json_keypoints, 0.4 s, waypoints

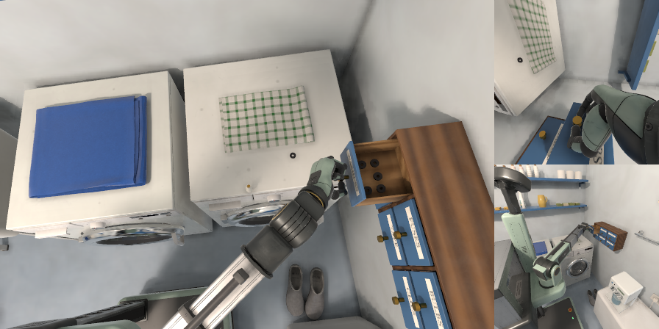R 712 499 299, 81 0 -59, 0 100 0, 8, tips 17 31 106, 18 63 108, 6 44 63, -10 43 55. Camera 495 321 1034, -2 32 -95, 99 -11 -6
{"arm": {"points": [615.6, 499.3, 370.0, 712.4, 485.3, 299.2, 712.4, 513.3, 299.1], "thumb": [17.5, 30.7, 105.9], "index": [17.7, 63.2, 107.9], "middle": [6.2, 44.2, 62.8], "ring": [-10.2, 42.8, 55.4]}}

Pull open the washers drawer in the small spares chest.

{"arm": {"points": [581.2, 530.6, 355.0, 657.4, 503.1, 264.3, 661.3, 542.2, 264.3], "thumb": [16.5, 22.9, 106.2], "index": [16.4, 71.1, 107.5], "middle": [6.2, 42.8, 71.5], "ring": [-10.1, 40.1, 64.1]}}
